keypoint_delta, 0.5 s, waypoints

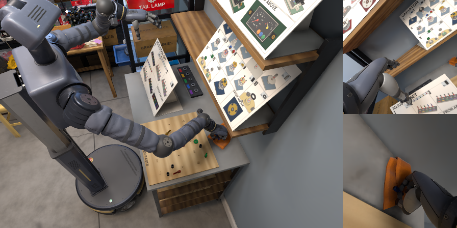R 267 1080 598, 7 97 -23, 97 -1 26, 0, tips 17 37 106, 19 54 108, 7 44 65, -10 42 58, -22 41 53. L -112 590 917, 40 91 9, -89 41 -21, 96, tips 15 12 123, 21 -106 124, 4 -106 125, -13 -107 122, -28 -104 102. Base. Camera 1082, -1 81 58, 100 1 0

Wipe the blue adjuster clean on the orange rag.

R505503502493499497502499500t501504498i501497499r500500501l500500500 L501501502500499499500499499 B500500500
